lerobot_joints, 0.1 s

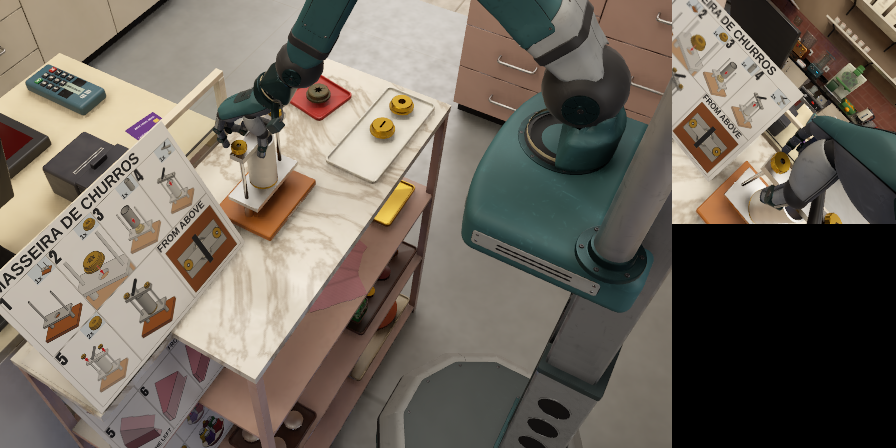R joints -11 40 117 -14 2, 580 122 218, -1 2 -100, 99 17 0, 36, tips 14 12 125, 15 83 125, 6 43 69. Torso joints 938. Base. Camera -27 812 1135, 32 -53 -78, -86 -51 0
{"j1.pos": -11.4, "j2.pos": 40.0, "j3.pos": 116.8, "j4.pos": -13.6, "j5.pos": 2.4, "grip.pos": 37, "thumb_x.pos": 14.3, "thumb_y.pos": 12.2, "thumb_z.pos": 124.6, "index_x.pos": 15.0, "index_y.pos": 82.6, "index_z.pos": 125.3, "middle_x.pos": 6.1, "middle_y.pos": 43.0, "middle_z.pos": 69.3, "t1.pos": 937.6, "forward.pos": 0.0, "left.pos": 0.0, "turn_left.pos": 0.0}

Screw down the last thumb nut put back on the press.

{"j1.pos": -11.9, "j2.pos": 39.1, "j3.pos": 118.9, "j4.pos": -14.9, "j5.pos": 0.3, "grip.pos": 56, "thumb_x.pos": 14.9, "thumb_y.pos": 0.3, "thumb_z.pos": 124.5, "index_x.pos": 15.1, "index_y.pos": 94.1, "index_z.pos": 125.5, "middle_x.pos": 6.0, "middle_y.pos": 43.4, "middle_z.pos": 73.9, "t1.pos": 937.6, "forward.pos": 0.0, "left.pos": 0.0, "turn_left.pos": 0.0}
